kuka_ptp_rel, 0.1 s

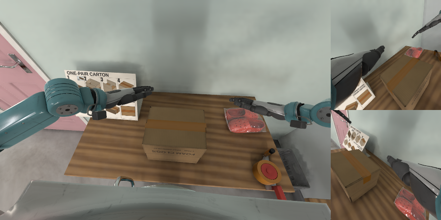R joints 31 79 -51 117 89 -36 14, 379 -272 1118, -15 38 -91, 93 36 -1, 30, tips 55 104 74, 27 144 96, 4 153 102. L joints 28 55 -39 136 51 -59 49, 358 115 1173, -7 -44 -90, -93 36 -10, 30, tips 55 -104 74, 27 -143 97, 4 -153 102. Torso joints 520. Base. Head 4 54. Camera 92 5 1568, 59 4 -81, 7 -100 0

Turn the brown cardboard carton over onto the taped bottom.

R: PTP_REL {A1 -1.06, A2 0.31, A3 -0.17, A4 0.08, A5 1.60, A6 1.84, A7 1.82}
R: GRIP(29.2)
L: PTP_REL {A1 -2.37, A2 0.83, A3 1.14, A4 -0.38, A5 0.49, A6 2.30, A7 2.07}
L: GRIP(29.8)
